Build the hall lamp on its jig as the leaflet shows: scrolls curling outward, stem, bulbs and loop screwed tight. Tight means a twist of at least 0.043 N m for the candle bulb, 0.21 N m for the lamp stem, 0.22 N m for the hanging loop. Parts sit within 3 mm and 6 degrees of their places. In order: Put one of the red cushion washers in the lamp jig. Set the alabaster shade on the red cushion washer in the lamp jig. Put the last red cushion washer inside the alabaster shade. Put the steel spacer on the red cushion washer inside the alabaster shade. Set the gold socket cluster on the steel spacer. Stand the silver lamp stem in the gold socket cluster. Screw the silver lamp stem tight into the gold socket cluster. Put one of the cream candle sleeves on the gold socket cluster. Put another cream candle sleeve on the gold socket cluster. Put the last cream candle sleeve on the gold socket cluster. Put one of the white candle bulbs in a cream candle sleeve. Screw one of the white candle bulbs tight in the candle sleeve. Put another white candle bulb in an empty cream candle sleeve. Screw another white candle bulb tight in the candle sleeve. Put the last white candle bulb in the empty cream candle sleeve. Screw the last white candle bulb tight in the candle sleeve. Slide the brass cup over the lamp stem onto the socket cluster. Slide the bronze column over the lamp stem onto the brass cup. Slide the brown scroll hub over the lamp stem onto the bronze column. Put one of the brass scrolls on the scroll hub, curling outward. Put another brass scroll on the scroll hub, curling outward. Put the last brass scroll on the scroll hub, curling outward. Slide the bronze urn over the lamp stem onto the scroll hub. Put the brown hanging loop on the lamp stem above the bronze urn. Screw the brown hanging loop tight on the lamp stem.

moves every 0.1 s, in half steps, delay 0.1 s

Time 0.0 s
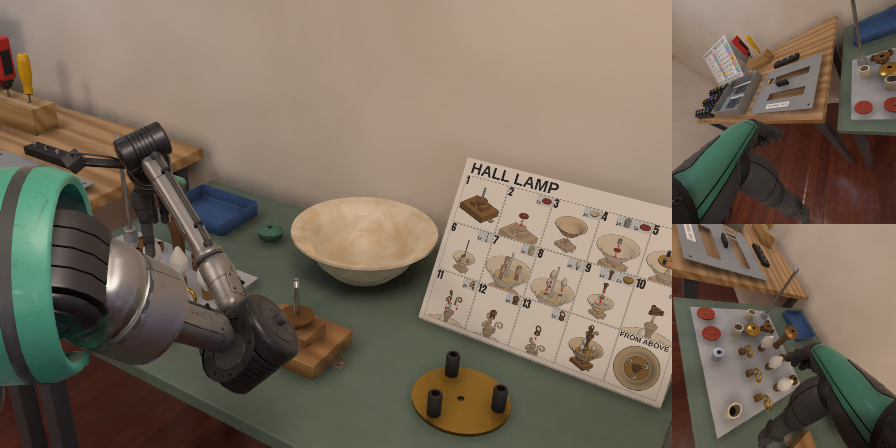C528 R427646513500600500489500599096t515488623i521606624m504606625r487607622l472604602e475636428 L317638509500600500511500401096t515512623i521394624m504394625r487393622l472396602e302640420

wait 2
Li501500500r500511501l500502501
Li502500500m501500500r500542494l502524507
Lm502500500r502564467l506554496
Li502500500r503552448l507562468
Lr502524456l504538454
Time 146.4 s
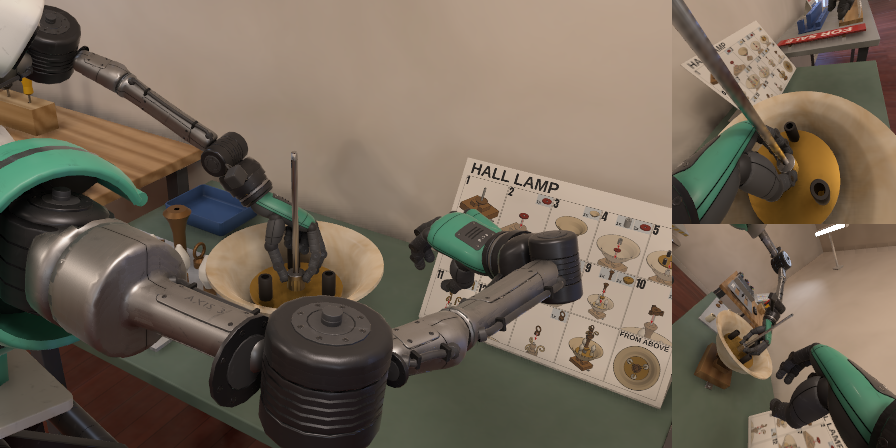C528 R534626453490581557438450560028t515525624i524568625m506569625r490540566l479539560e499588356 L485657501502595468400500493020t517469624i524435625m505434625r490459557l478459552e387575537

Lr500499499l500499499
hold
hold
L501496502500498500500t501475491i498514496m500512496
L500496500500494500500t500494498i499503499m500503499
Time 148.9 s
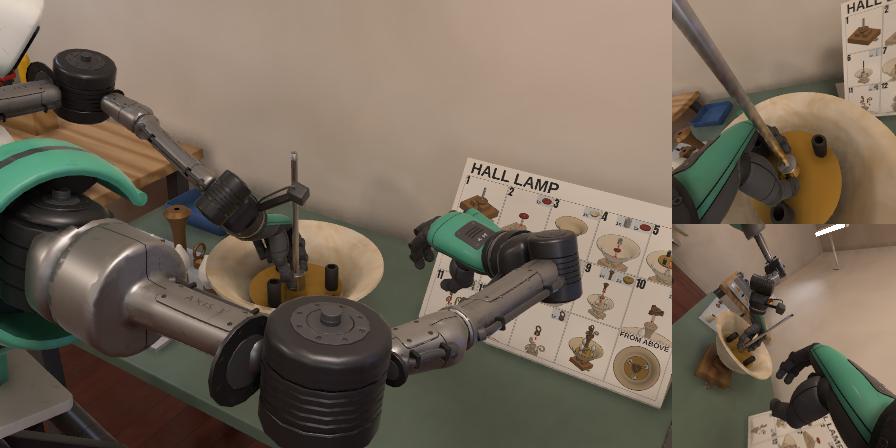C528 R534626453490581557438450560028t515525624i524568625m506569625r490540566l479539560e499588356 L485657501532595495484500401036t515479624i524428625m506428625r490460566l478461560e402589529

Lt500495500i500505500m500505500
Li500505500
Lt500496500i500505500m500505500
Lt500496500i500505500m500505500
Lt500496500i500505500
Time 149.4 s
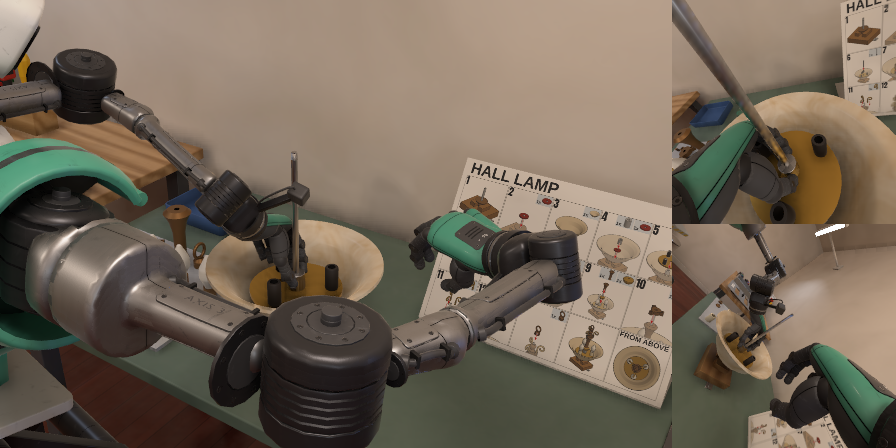C528 R534626453490581557438450560028t515525624i524568625m506569625r490540566l479539560e499588356 L485657501532595495484500401026t515474624i524433625m506433625r490460566l478461560e402589529

Lt500497499i500502499m500501499
L499498498500502500500t501482495i498509497m500508497r500499498l501499498
L499498498500508500500t503468487i497516494m499514493r500500497
L499498498500512500500t504462482i497520492m499518491l501500497
L498498501500516500500t504464483i497520492m499518492r500500497l501500497e488488510
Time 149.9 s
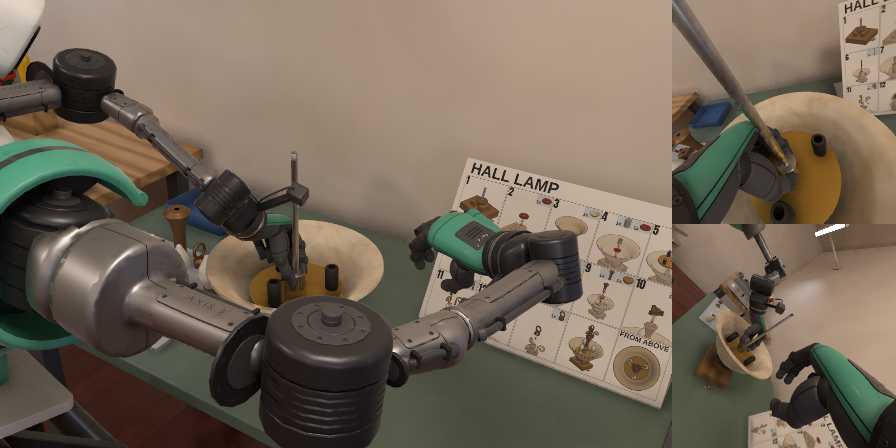C528 R534626453490581557438450560028t515525624i524568625m506569625r490540566l479539560e499588356 L485657501532595494482500402021t516471624i524435625m506435625r490460565l479461558e401589530

L498498501500526500500t504464483i497521492m500519491r500500497
L498498501500534500500r500500497l500500498
L500498503499538498500r500500497l500500498
L500498503499538498500e467488519
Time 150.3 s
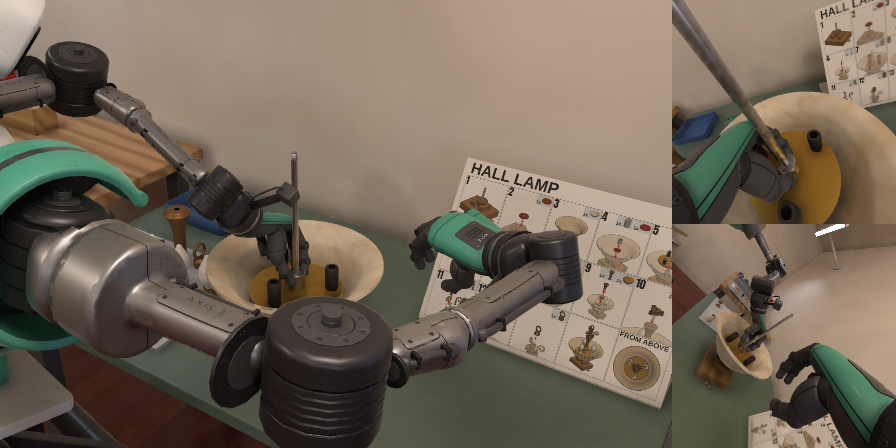C528 R534626453490581557438450560028t515525624i524568625m506569625r490540566l479539560e499588356 L485657501530595489465500406020t516470624i524435625m506435625r490460561l479461555e397587532

L500498503500538500500r500499497l500499498
L500498503500538500500
L500498503499538498500
L500500503499538498500r500499498l500499499e474488513
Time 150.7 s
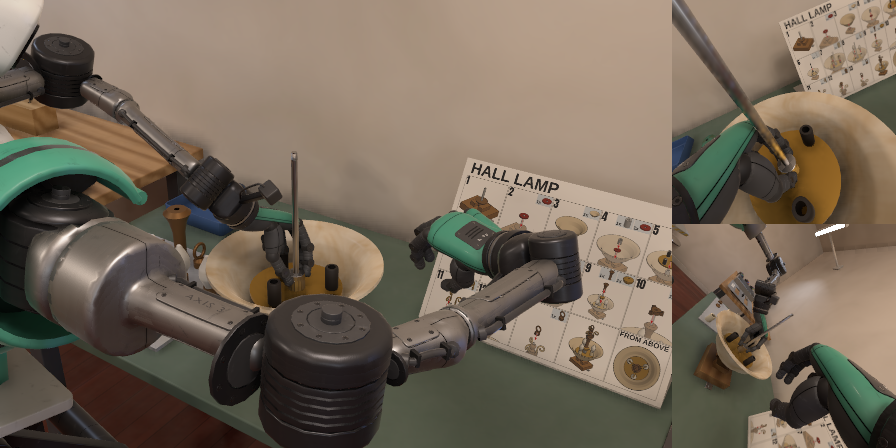C528 R534626453490581557438450560028t515525624i524568625m506569625r490540566l479539560e499588356 L485657501525595481440500420020t516470624i524435625m506435625r490459558l479460553e390585536

L500500503500538500500
L500500503500538500500
L501500502500538500500t503464483r499499499l500499499
L501498502500538500500
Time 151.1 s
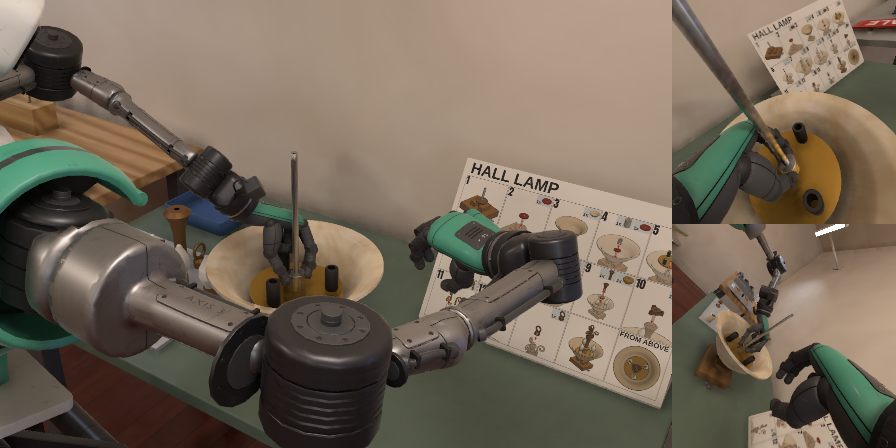C528 R534626453490581557438450560028t515525624i524568625m506569625r490540566l479539560e499588356 L485657501519595474420500440020t516470624i524435625m506435625r490459556l478459552e386583539

L501500502500540500500e493476501
L500500500500540500500
L500500500500538500500
L501498502498538501500
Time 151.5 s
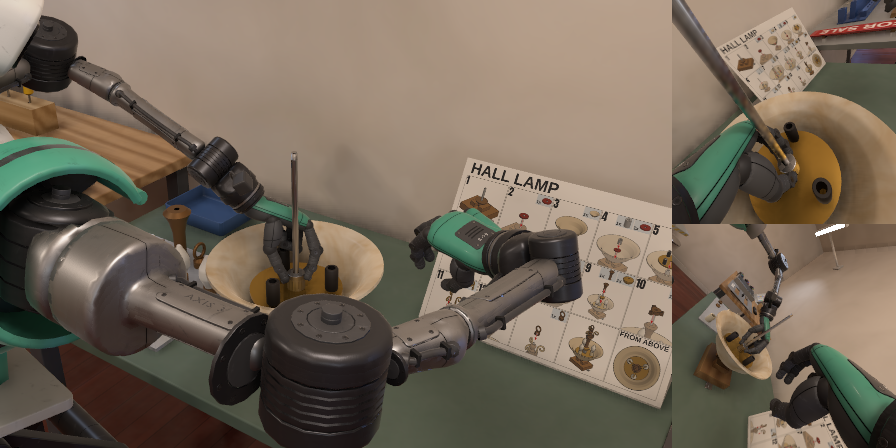C528 R534626453490581557438450560028t515525624i524568625m506569625r490540566l479539560e499588356 L485657501511595470406500466020t516470624i524435625m506435625r490458556l478458551e385578539

L501498502498538501500
L500498500499538498500
L500498500499526498500
hold
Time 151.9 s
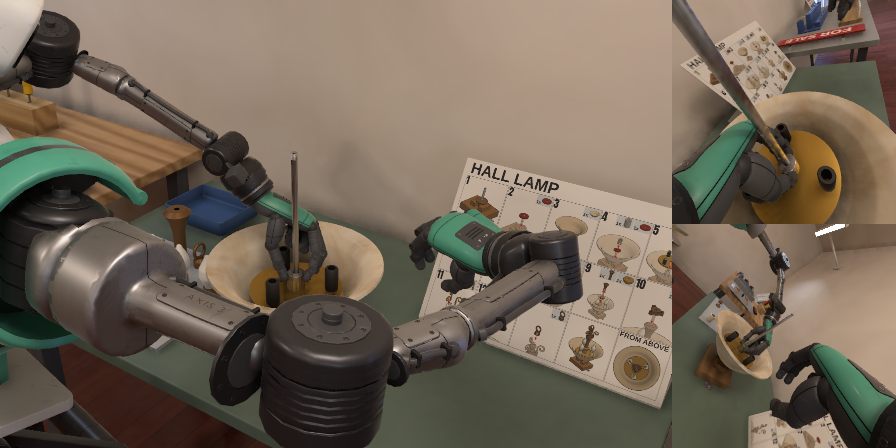C528 R535626453490581557438450560028t515525624i524568625m506569625r490540566l479539560e499588356 L486657501502595468400500493020t516470624i524435625m506435625r490458556l478458551e385578538

hold
hold
Lt501477492i498513496m499512495
L497498500500496500500t500496499i500502499m500502499
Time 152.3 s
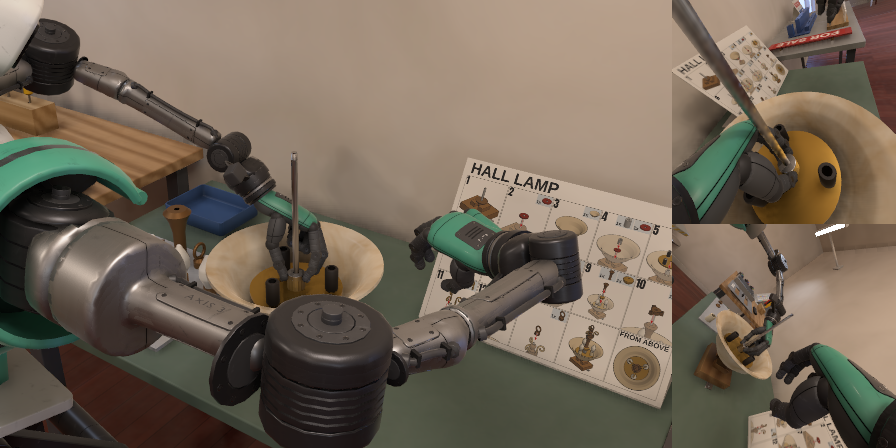C528 R534626453490581557438450560028t515525624i524568625m506569625r490540566l479539560e499588356 L486657501501595467400500498020t516470624i524435625m506435625r490458556l478458551e385580539

L497498500500494500500t500501500i500499500m500499500
L497498500500490500500t500501500i500499500m500498500
L497498500500484500500t500502500i500499500m500498500
L497500500501474502500t500502500i500498500m500498500e508474494
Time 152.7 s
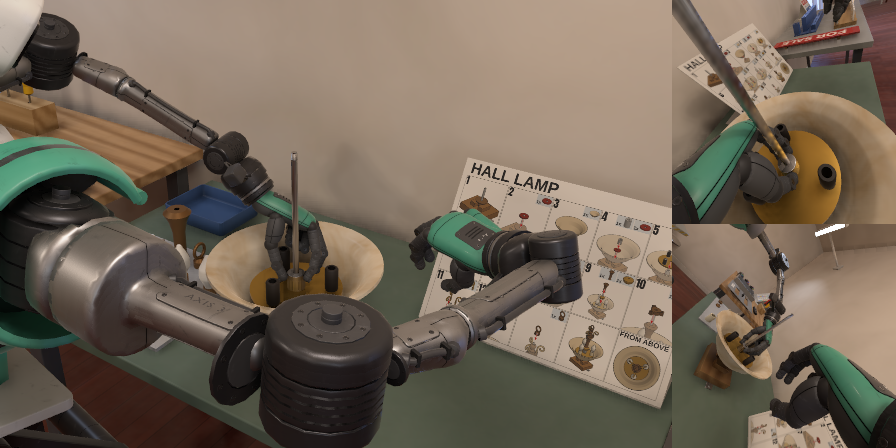C528 R534626453490581557438450560028t515525624i524568625m506569625r490540566l479539560e499588356 L485657502503595467400500491025t516473624i525433626m506432625r490458556l478458551e385578538

L496500498501462502500t500507500i499495500m500494500r500501502l500501502e498502501
L496500495500454500500t499506500i499494500m500495500r500501503e483534511
L499498498499448498500t499504500m500497500r500502507l501502506
L497500500500438500500i499500500m500501500l501501503
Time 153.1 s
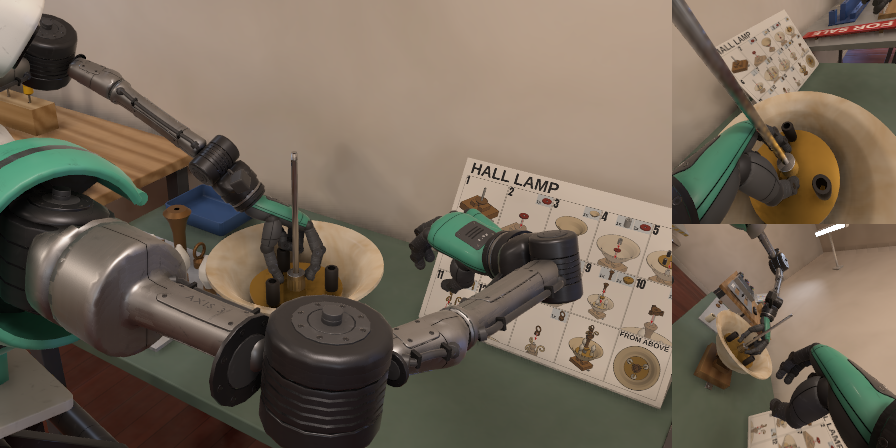C528 R534626453490581557438450560028t515525624i524568625m506569625r490540566l479539560e499588356 L485657501511595470407500464036t516478624i524427626m506427625r490459558l478459553e384578539

L497500497500422500500l501503504
L499500493502410499500i500502500r500500502l501501503e549528478
L499500493502406499500r500500502
L498502491500416500500r500500502e570520459
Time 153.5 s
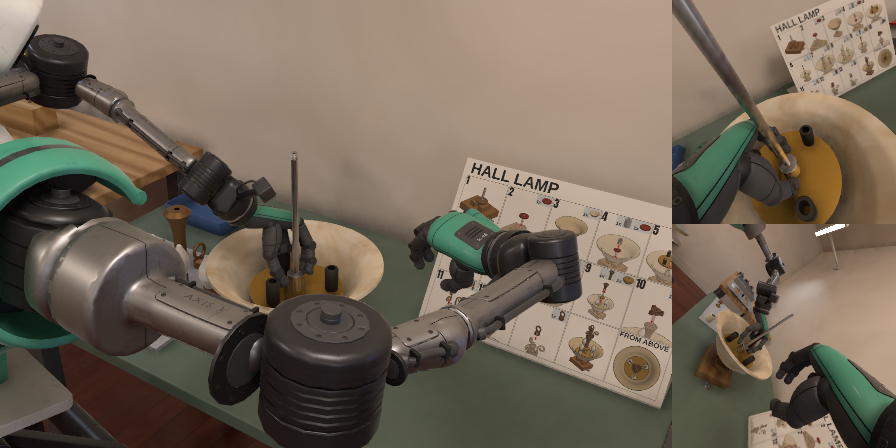C528 R534626453490581557438450560028t515525624i524568625m506569625r490540566l479539560e499588356 L485657501527594481443500418035t515479624i523428626m506428625r490460564l479461558e389586537

L498502494501430502500r500500502l500500501e563516460
L497500497501452502500l500500501
L497502497501476502500
hold
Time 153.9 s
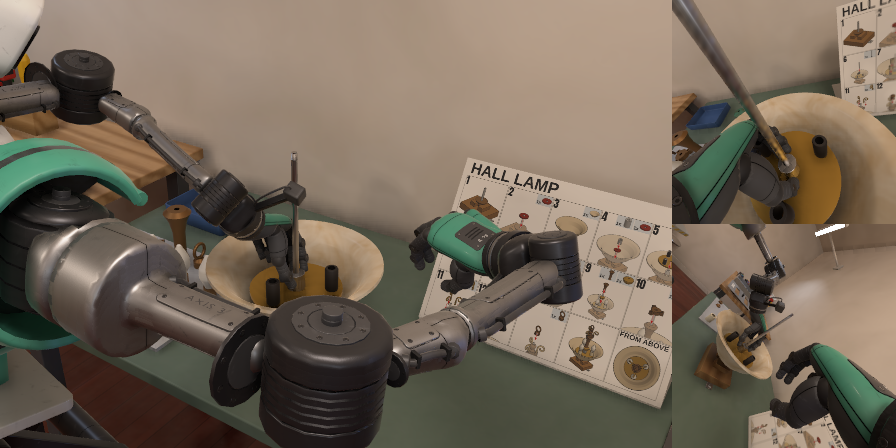C528 R534626453490581557438450560028t515525624i524568625m506569625r490540566l479539560e499588356 L485657501533594495484500401035t515479624i524428626m506428625r490460566l479461559e400590530

hold
hold
Lt500496500i500505500m500505500
hold
Lt500496500i500506500
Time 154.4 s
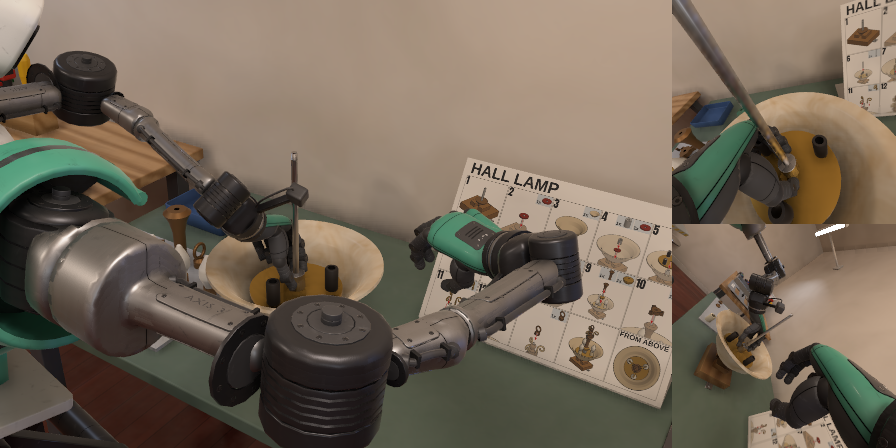C528 R534626453490581557438450560028t515525624i524568625m506569625r490540566l479539560e499588356 L485657501532594496484501401034t515478624i524429626m507429625r490460566l479461559e402590529

Lt500496500i500506500m500505500
Li500501500
Lt500497500m499500500
Lt500494499i499506499m499503499
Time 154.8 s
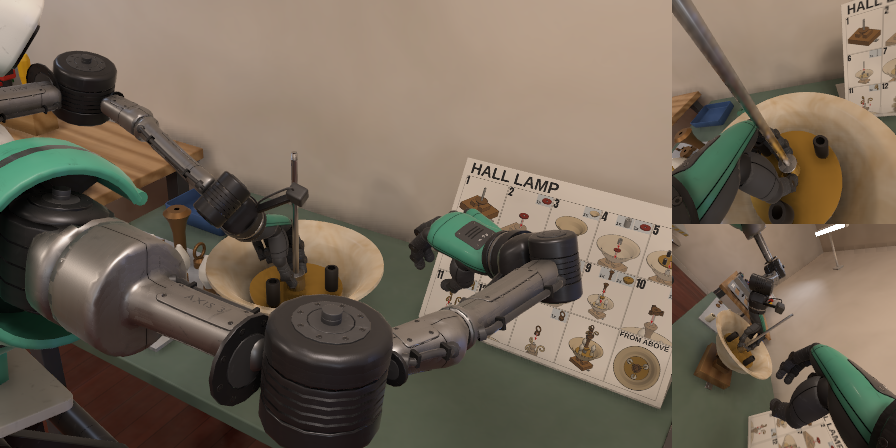C528 R534626454490581557438450560028t515525624i524568625m506569625r490540566l479539560e499588356 L485657501532595496485501401025t515473624i524433626m507434626r490460566l479461559e401590529

Lt501479494i498515496m499511496r500499498l500499498
Lt503467486i497522492m499518492r500500497l501500497
Lt504463483i496523491m499519491l501500497
L500500500498502501500t505463483i496524491m499520491r500500497l501499497
L500500500498506501500r500500497l501500498
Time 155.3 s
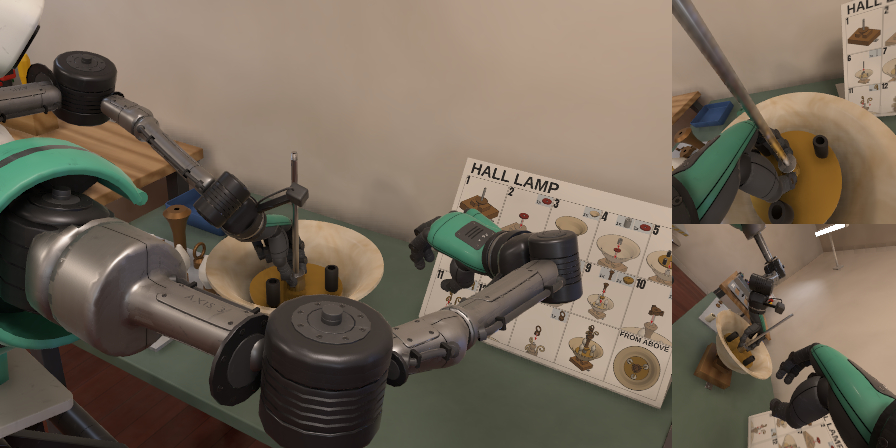C528 R534626454490581557438450560028t515525624i524568625m506569625r490540566l479539560e499588356 L485657501532595496484501401020t515471624i524435626m506435625r490460563l479461557e402590529

L500500500499512498500l500500498
L500500500499516498500r500500497l500500498
L502500499500522500500
L502500499500532500500r500499497l500499498e477486516
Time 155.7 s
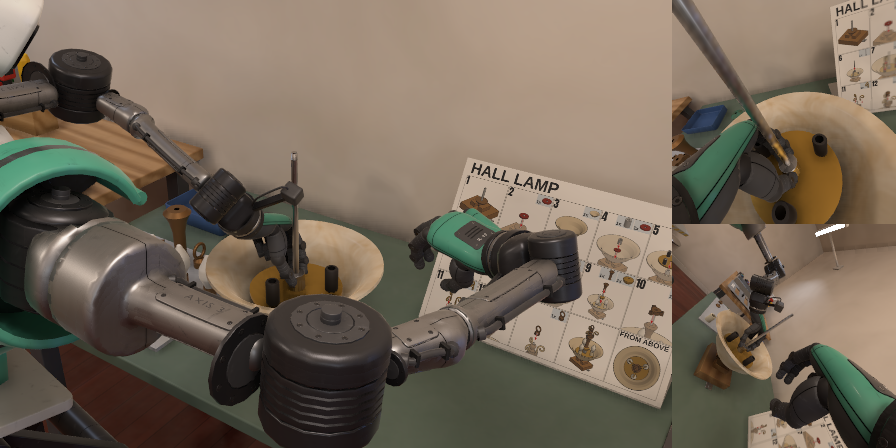C528 R534626454490581557438450560028t515525624i524568625m506569625r490540566l479539560e499588356 L485657501532595492476500403020t516471624i525436626m506436625r490460560l479460554e399589531

L502500499500538500500
L502500499500540500500
L502500499499540498500t502463482m499519491r500499499l500499499
L502498499499540498500
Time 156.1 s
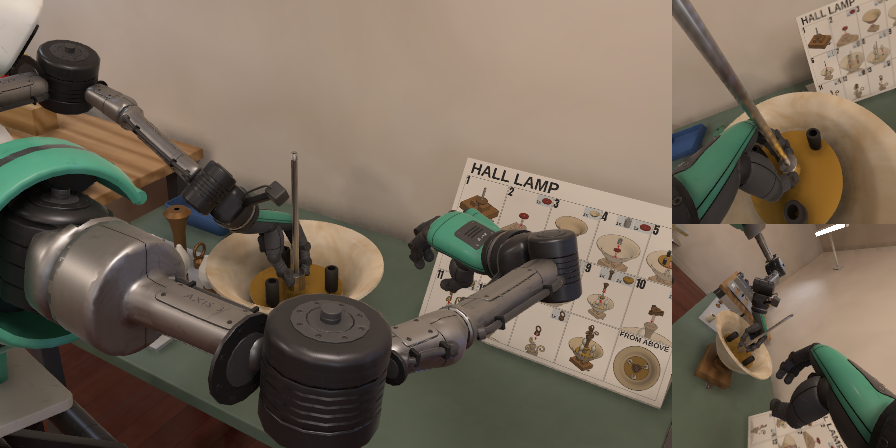C528 R534626454490581557438450560028t515525624i524568625m506569625r490540566l479539560e499588356 L485657501528595485451501413020t518471624i525436626m506436625r490459558l479460552e394587534

L502498499500534500500
L502498499500524500500r500499499l500499499e483488508
L500498497497518500500
L500498497497514500500
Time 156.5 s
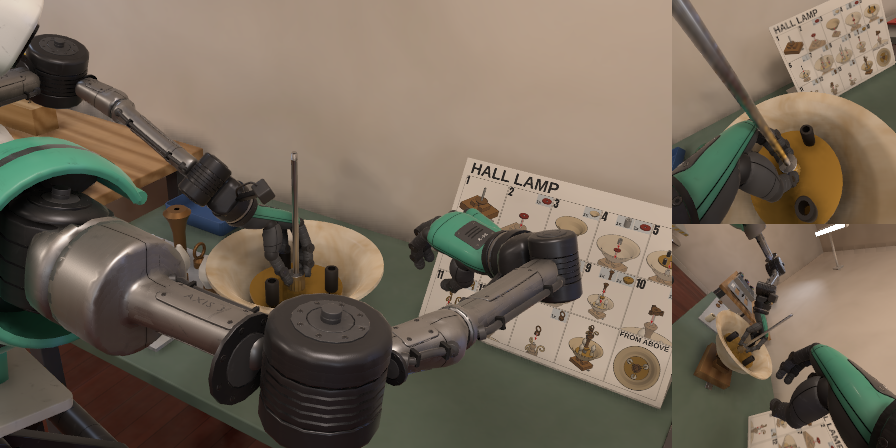C528 R534626454490581557438450560028t515525624i524568625m506569625r490540566l479539560e499588356 L485657502525595479434501425020t518471624i525436626m505437625r490458557l478458551e389586537

L500498497498514501500
L500498497500514500500t499463482r499499499
L500498497499514498500
L500498497497514500500
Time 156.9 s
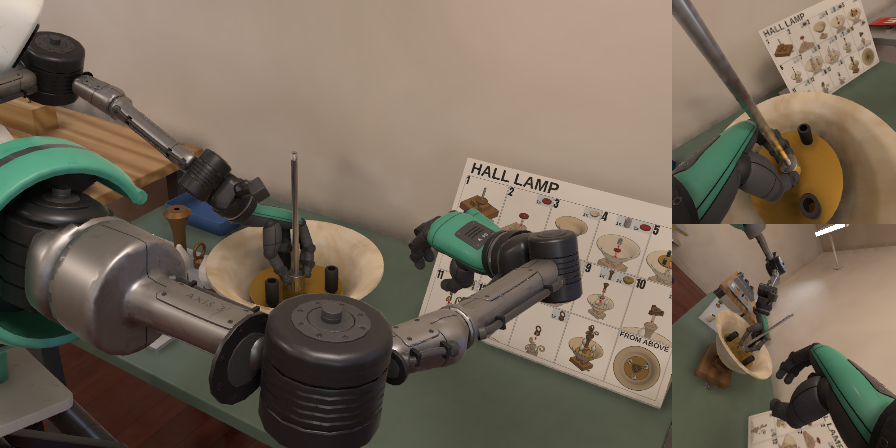C528 R534626454490581557438450560028t515525624i524568625m506569625r490540566l479539560e499588356 L485657502522595477427501432020t519471624i525436626m505437625r490457556l478458551e387585538

L502498496498516501500
L501498494500516500500t498462482m501517492
L501498494499514498500
L501498494497514500500
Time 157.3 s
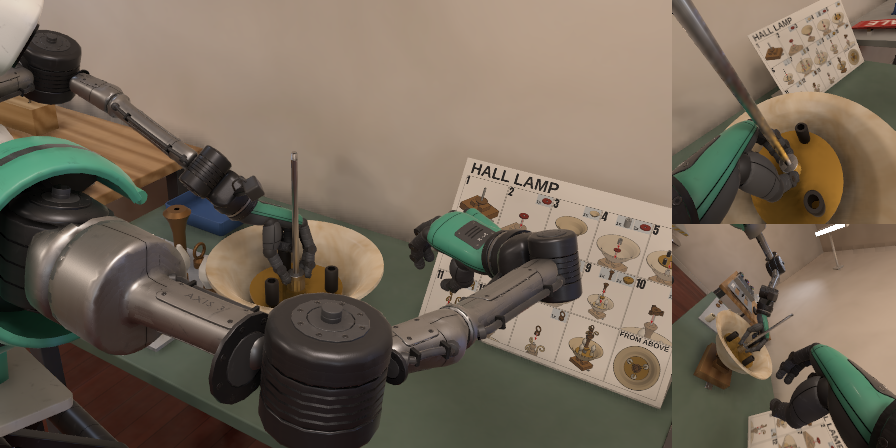C528 R534626454490581557438450560028t515525624i524568625m506569625r490540566l479539560e499588356 L485657502520595475421501439020t519471624i525435626m506437625r489457556l478458551e385584539

L500498497500496500500t497463482
hold
hold
L500498497500502500500
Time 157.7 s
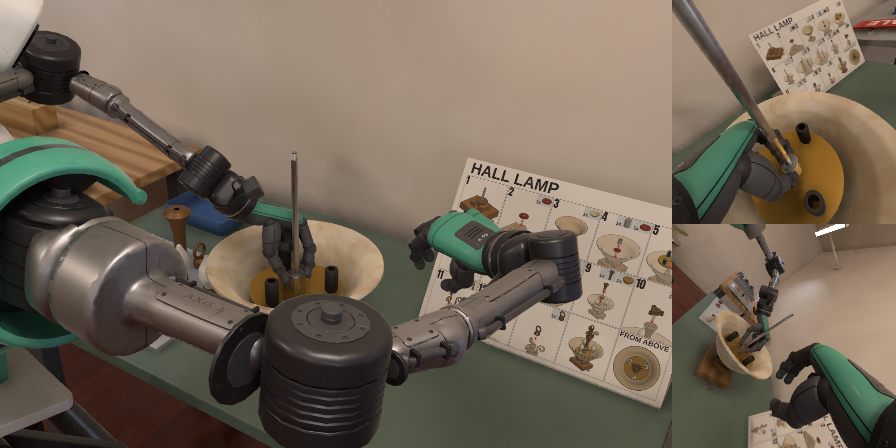C528 R534626453490581557438450560028t515525624i524568625m506569625r490540566l479539560e499588356 L485657502520595476422501438020t517471624i525436626m507437625r489457556l478458551e385585539

hold
Lt497476491i497515495m499511495
L502498499t499496499i499503499m500502499
Lt500501500i500499500m500499500
Lt500501500i500498500m501498500
L500498500t500501500i500498500m500497500
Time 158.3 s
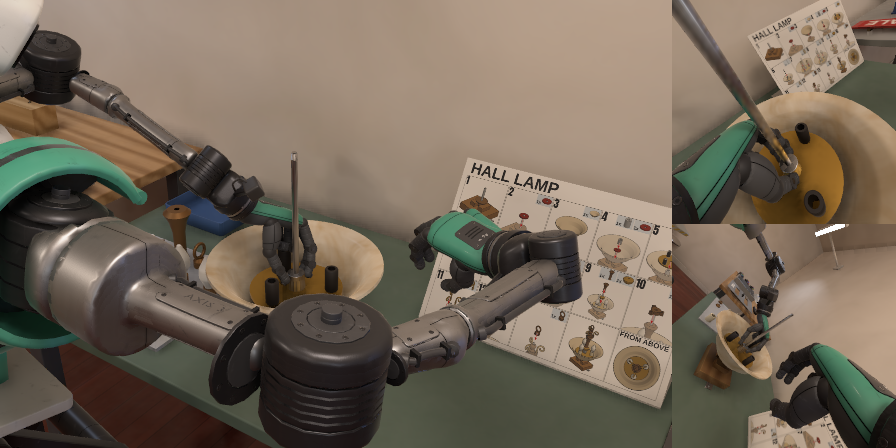C528 R534626453490581557438450560028t515525624i524568625m506569625r490540566l479539560e499588356 L485657502520595476421501438024t518473624i525434626m507436625r489457556l478458551e385585539

Lt500502500i500498500m500497500
L500490503t499506500i499494500m500493500r500502502l500501502
L495474507t498508500i499492499m500491500r500501504
L490458510t498506500i499494499m500494500r501503505l501502505
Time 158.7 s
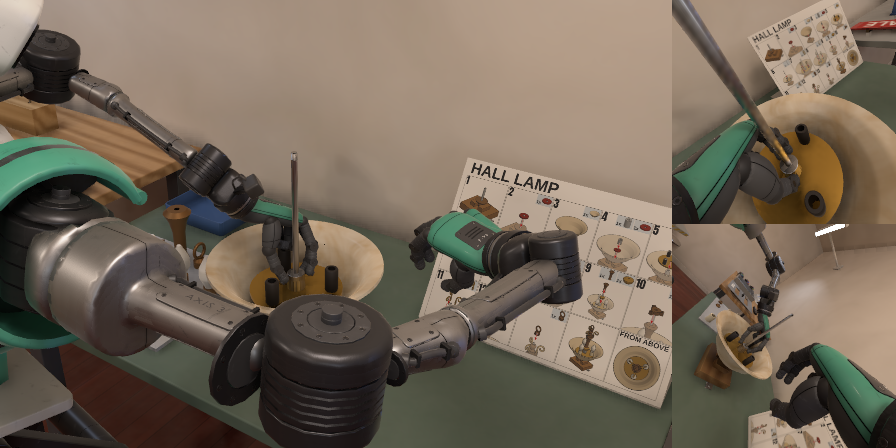C528 R534626453490581557438450560028t515525624i524568625m506569625r490540566l479539560e499588356 L485656502520595476421501439032t517477624i525429626m507430625r490458557l478458552e385584539

L485444510r500501506l501503504e475464507
L470438514501506502500t499500500i499500500r500500504l501502505e458454511
L444444520503520503500r500500504l501501504
L421458523505534503500
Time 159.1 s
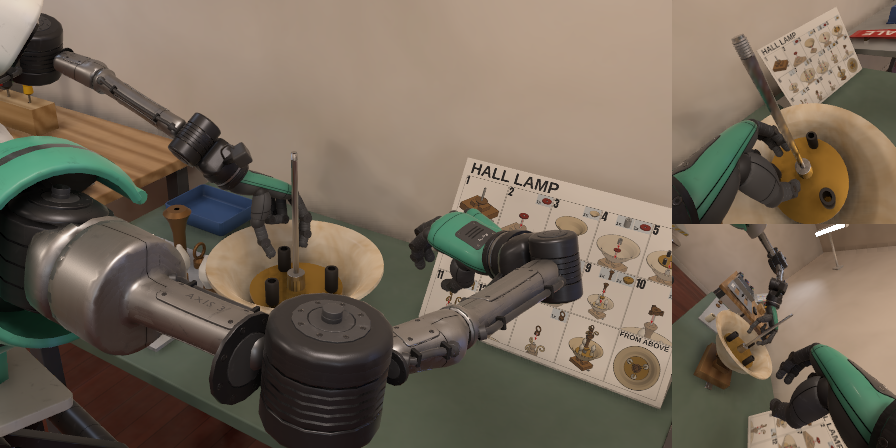C528 R535626453490581557438450560028t515525624i524568625m506569625r490540566l479539560e499588356 L480644505519595476419501441041t515481624i524425625m507426625r490460563l478461557e379577541

L407474522507544505500r500500502
L401490518509550505500
L398504513509556505500r500500501
L396520512512560506500e403504494
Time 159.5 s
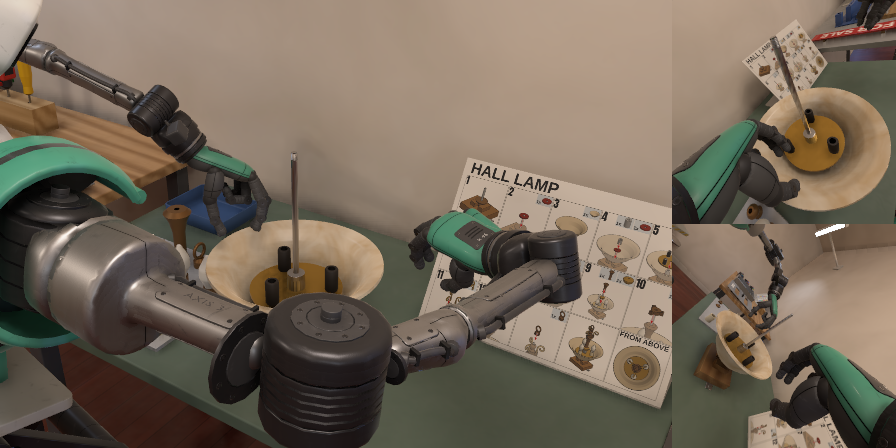C528 R534626454490581557438450560028t515525624i524568625m506569625r490540566l479539560e499588356 L460639509509597477404501470040t515481624i523426625m507426625r490460565l479461559e358573544

L399532512513564503500e409514489
L407544509513568500500
L416556504514570499500
L427572495514572499500
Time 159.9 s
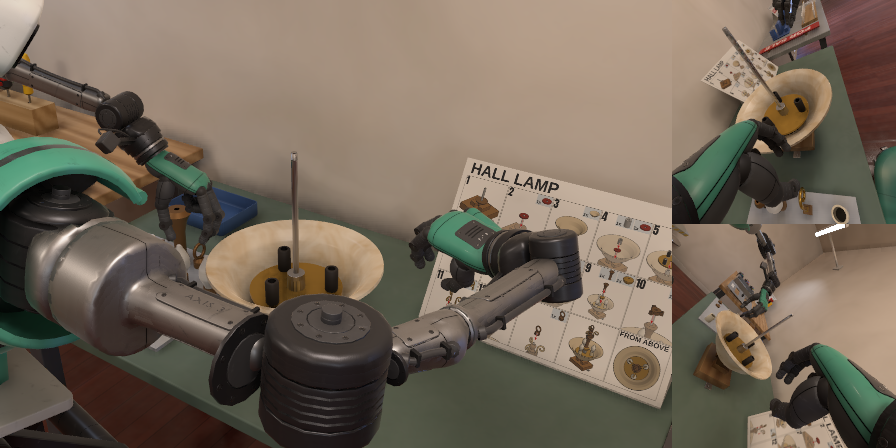C528 R534626453490581557438450560028t515525624i524568625m506569625r490540566l479539560e499588356 L439647512499599486402502517040t515481624i523426625m507426625r490460566l479461559e338576542

L443582490513572497500
L457590488512566496500
L468590490511556494500e523528507
L477578490506544495500e526524507
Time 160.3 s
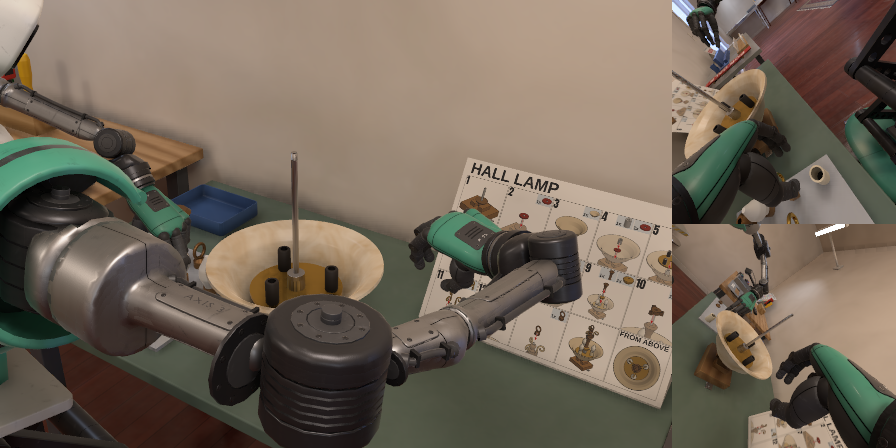C528 R534626453490581557438450560028t515525624i524568625m506569625r490540566l479539560e499588356 L427665510498600497422500562040t515481624i523426625m507426625r490460566l479461559e334584541

L484558493505528496500e519518505
L488536494503516497500
L493516498
hold
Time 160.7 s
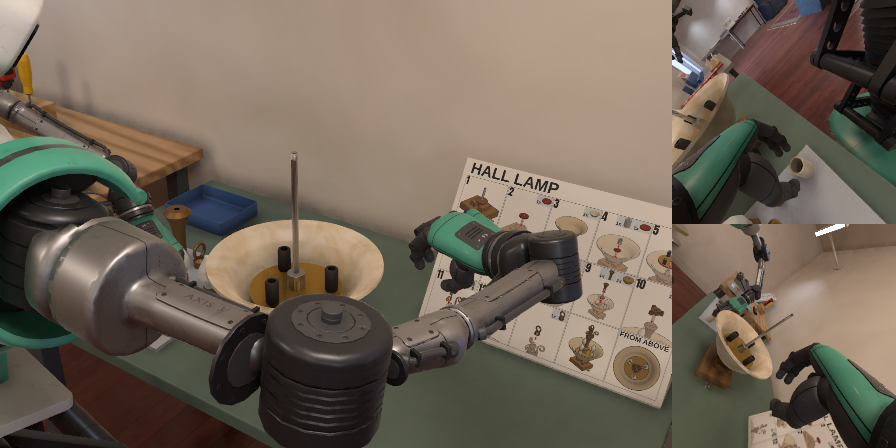C528 R534626454490581557438450560028t515525624i524568625m506569625r490540566l479539560e499588356 L424676509500600500435500576040t515481624i523426625m507426625r490460566l479461559e338588542

hold
L499516496t500501500i500499500m500498500
L497532493
L497536493
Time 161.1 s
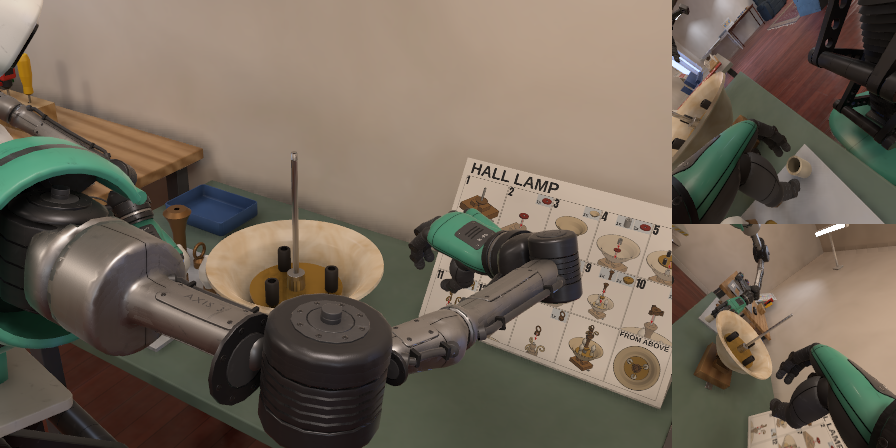C528 R534626453490581557438450560028t515525624i524568625m506569625r490540566l479539560e499588356 L424678508500600500435500576041t515481624i523425625m507425625r490460566l479461559e339589542

L499530496500498500500t500501500i500499500
L499518498
L499506498
hold
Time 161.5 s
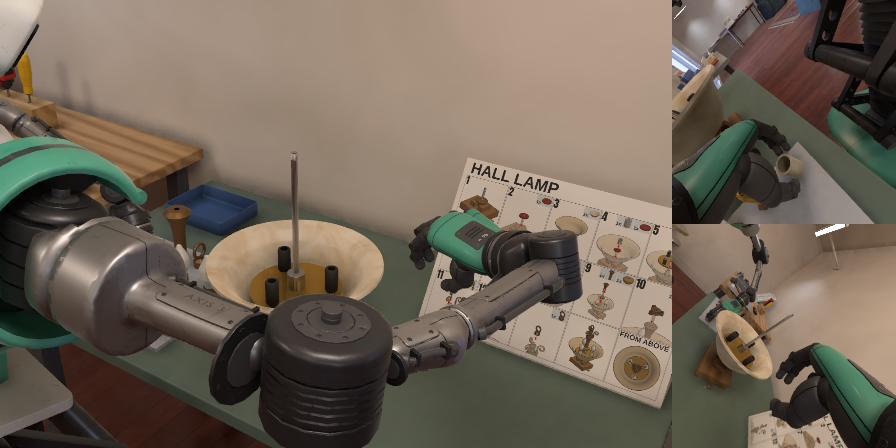C528 R534626454490581557438450560028t515525624i524568625m506569625r490540566l479539560e499588356 L424683507500600500434500576043t515482624i523424625m507424625r490460566l479461559e341592543

hold
Lt500495500i500505500m500505500
hold
Lt500495500i500505500m500505500
Lt500496500i500505500m500505500
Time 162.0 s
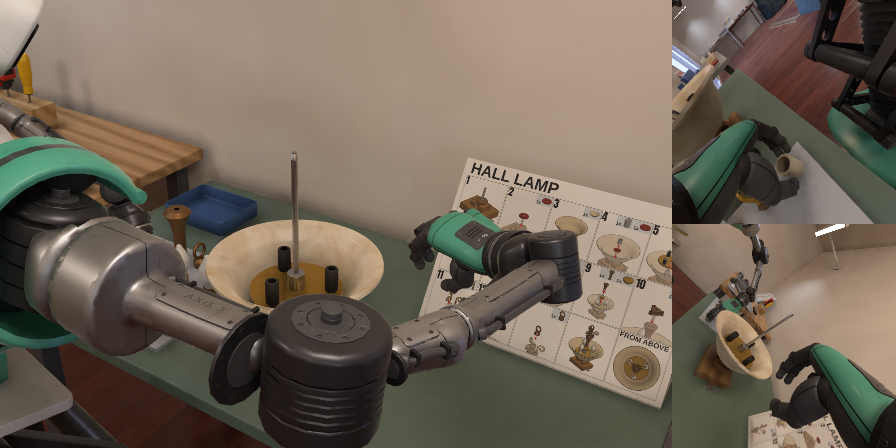C528 R534626453490581557438450560028t515525624i524568625m506569625r490540566l479539560e499588356 L424683507500600500434500576035t515478624i523428625m507428625r490460566l479461559e341592543

Lt500496500i500505500m500505500
Lt500496500i500505500m500505500
Lt500496500i500505500m500505500
Lt499500500i500505500m500502500
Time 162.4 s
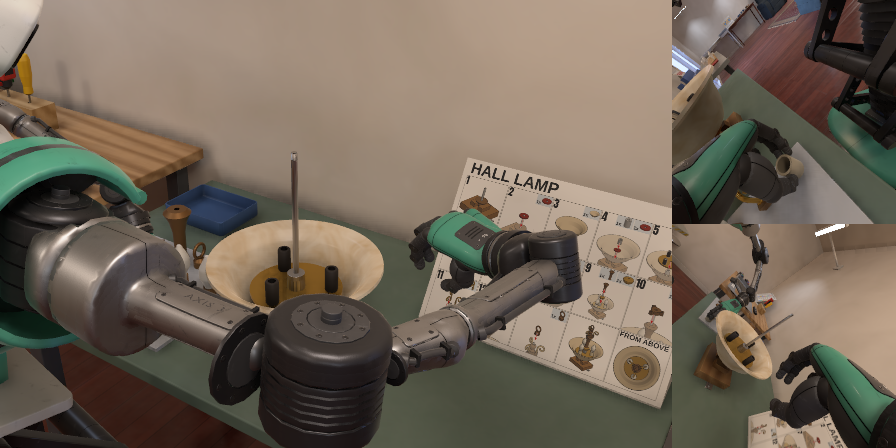C528 R534626453490581557438450560028t515525624i524568625m506569625r490540566l479539560e499588356 L424683507500600500434500575026t515474625i523434626m507433625r490460566l479461559e341592543

Lt500498500i500501500
Lt500493498i500502499m499502499r500500499
L498490501t501488497i499503498m499504498r500500497l500500498
L498472501t501487497i499505499m499505498l501500497
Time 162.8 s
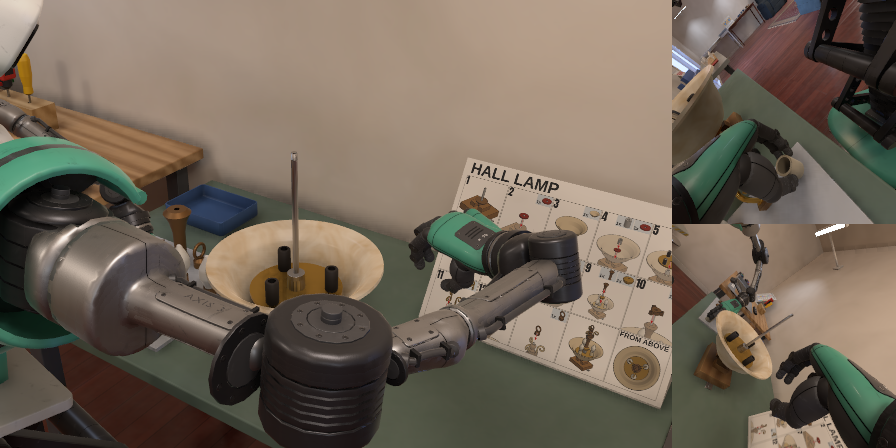C528 R534626453490581557438450560028t515525624i524568625m506569625r490540566l479539560e499588356 L424683507500600500434500576024t515474624i524435626m506434626r490460565l479461559e341592543

L505444503i499506499m500506498r500500497e486476499
L517418505r500500497l501499497e489468499
L530402509i499506498r500500497e498464501
L547392516r500500497l500500498e514464504
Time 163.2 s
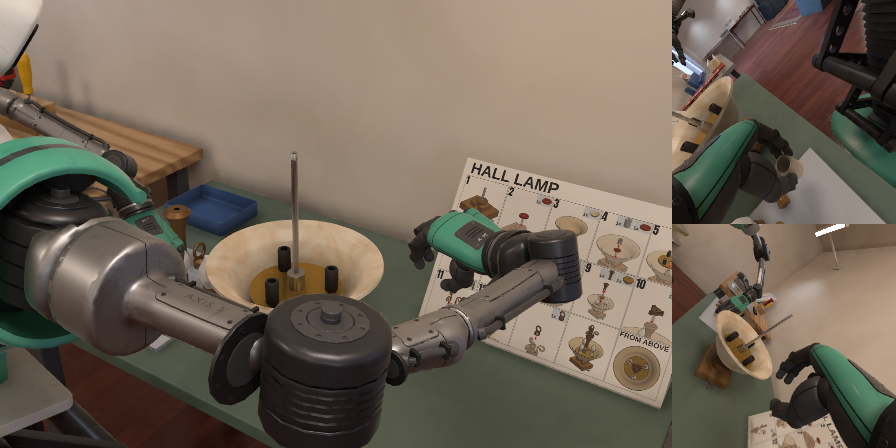C528 R534626453490581557438450560028t515525624i524568625m506569625r490540566l479539560e499588356 L426670508500600500434500575023t515473624i524436626m506434625r490460561l479461555e338587542

L563394524r500500497l500500498e532466508
L574400528e553466508
L575414529e558468507
L571430527r500499498l500499498
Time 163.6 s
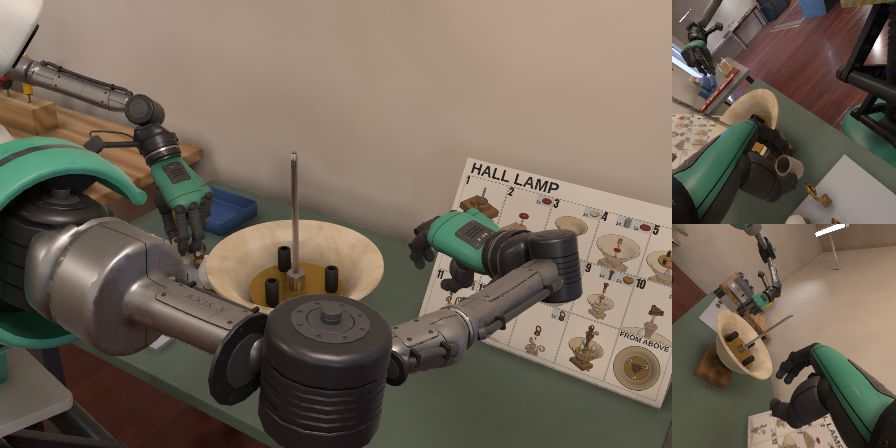C528 R534626453490581557438450560028t515525624i524568625m506569625r490540566l479539560e499588356 L440648513500600500435500576023t515473624i523436625m506434625r490460558l479460553e344580543

L573444523
L580452520
L597458514r499499499l500499499e590484494
L613466506e607486486
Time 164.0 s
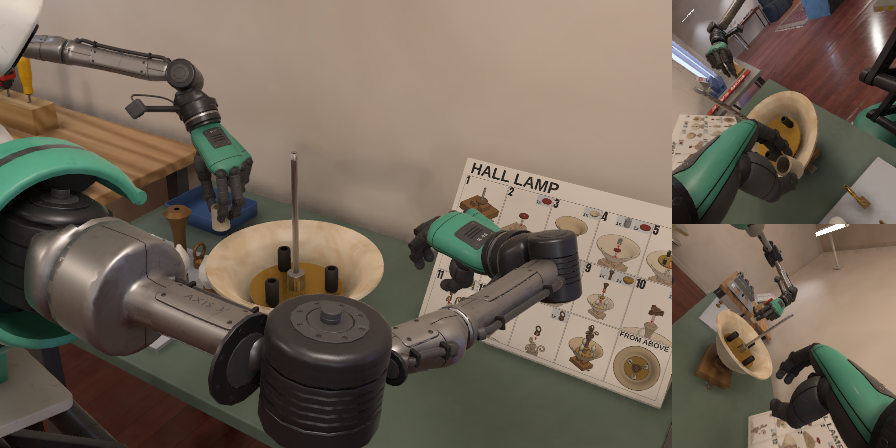C528 R534626454490581557438450560028t515525624i524568625m506569625r490540566l479539560e499588356 L456636518499600499434500576023t515473624i523436625m506434625r490459557l479460551e358576544

L619474491e612492476
L612486473r500498499l500499500e608500469
L604496460e601504462
L593510450e594508457
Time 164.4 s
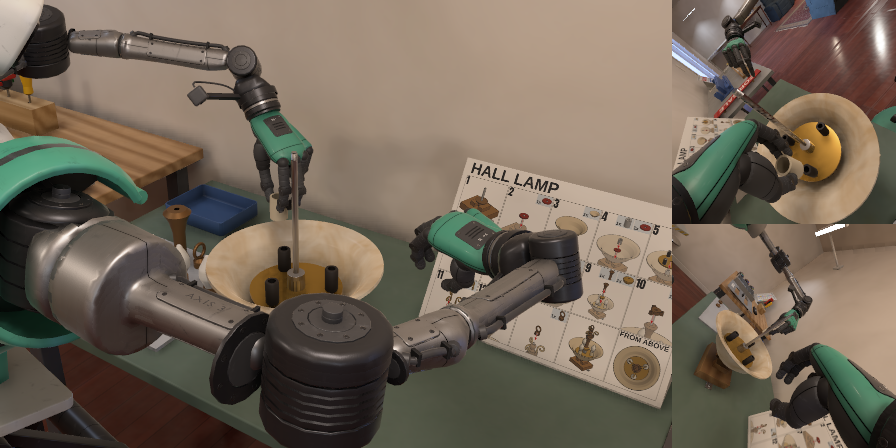C528 R535626454490581557438450560028t515525624i524568625m506569625r490540566l479539560e499588356 L481631515499600499435500576023t515473624i523436625m506434625r490458556l478458551e382574539

L580522440
L565538431
L546546439
L522544464
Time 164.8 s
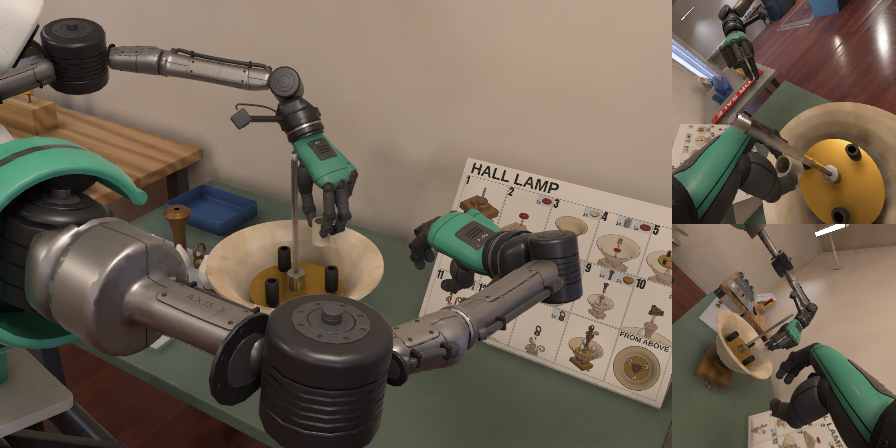C528 R534626453490581557438450560028t515525624i524568625m506569625r490540566l479539560e499588356 L497637502499600499435500576023t515473624i523436625m506434625r490457556l478458551e400577530

L506532485
L499516498
hold
hold
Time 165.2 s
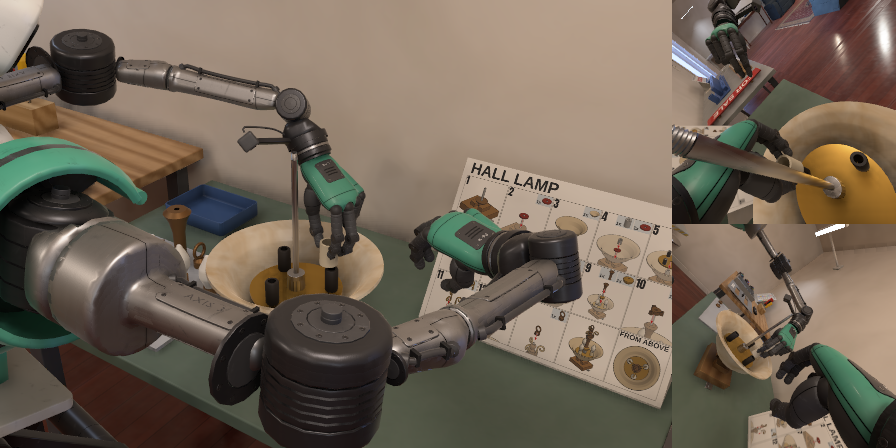C528 R534626454490581557438450560028t515525624i524568625m506569625r490540566l479539560e499588356 L499642499500600500434500576023t515473624i523436625m506434625r490457556l478458551e403581527

hold
L502502499
L503506500500500497500
L506510501
L506510501
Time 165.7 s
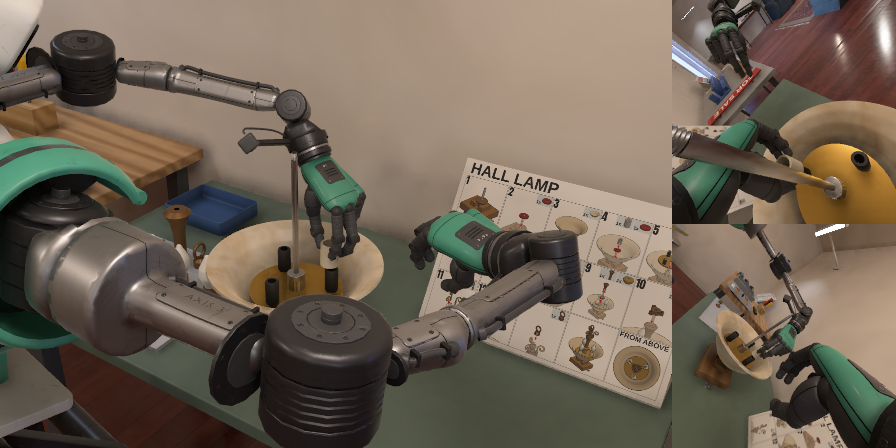C528 R534626453490581557438450560028t515525624i524568625m506569625r490540566l479539560e499588356 L499643499500600500434500575023t515473624i523436625m506434625r490457556l478458551e403581528

L504510499499500498500e505502496
L503512500
L500512500
L500512500
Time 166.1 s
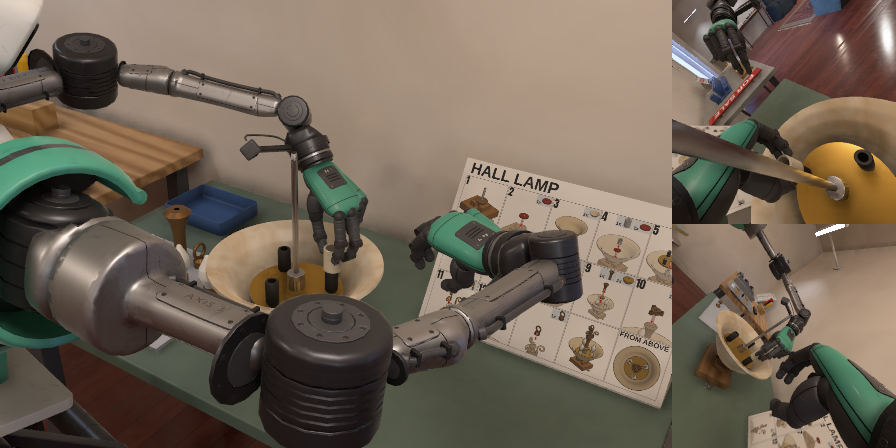C528 R534626453490581557438450560028t515525624i524568625m506569625r490540566l479539560e499588356 L500645499502600499434502575023t515473624i523436625m506434625r490457556l478458551e404582527

hold
L500500500
hold
hold
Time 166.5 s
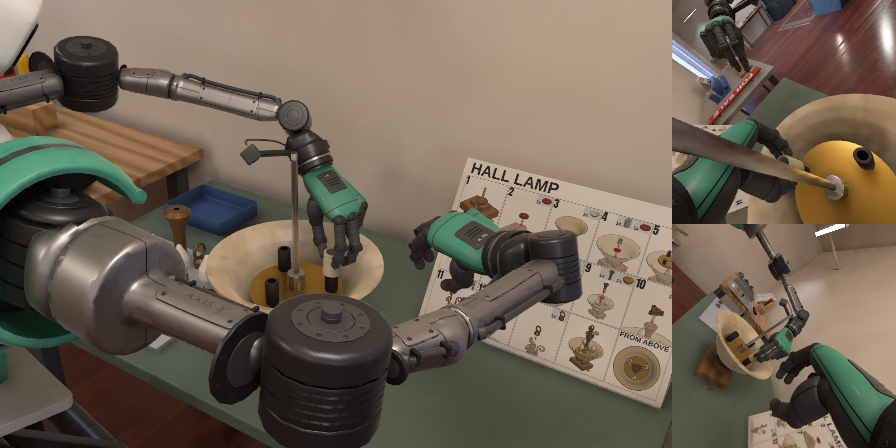C528 R534626454490581557438450560028t515525624i524568625m506569625r490540566l479539560e499588356 L500647499501600499434501575023t515473624i523436625m506434625r490457556l478458551e404583527

L500516500
L500534503
L500540503
L503534503
